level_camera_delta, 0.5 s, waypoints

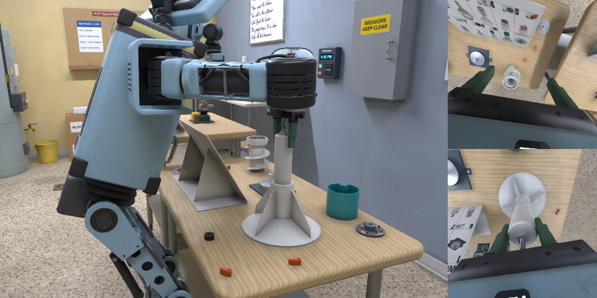R 174 219 981, 0 100 0, 52 0 -86, 51. L -45 73 1538, 0 100 0, -35 0 94, 110. Base. Camera 494, 0 24 97, 100 1 0

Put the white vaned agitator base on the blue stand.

R499458500500501500490 L500500500
